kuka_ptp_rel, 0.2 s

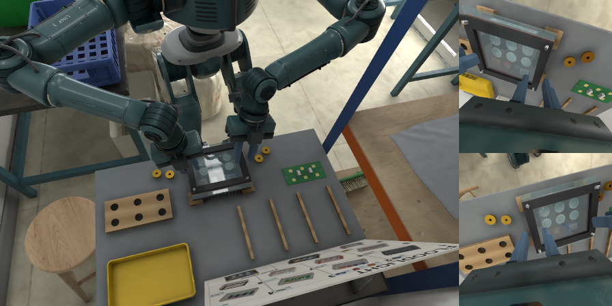R joints 96 64 -104 113 -86 72 -120, 420 -252 87, 3 17 -98, 21 96 18, 28. L joints 91 4 -99 90 -103 67 -102, 456 -110 90, 25 -23 -94, 22 96 -18, 28. Torso joints 374. Base. Camera 759 -321 738, -44 24 -86, 44 90 3

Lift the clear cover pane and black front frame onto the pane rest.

R: PTP_REL {A1 -1.55, A2 -0.27, A3 -0.52, A4 -0.45, A5 -1.21, A6 -1.49, A7 -0.38}
L: PTP_REL {A1 -1.15, A2 -0.19, A3 -0.98, A4 -0.12, A5 -1.32, A6 -0.97, A7 0.55}
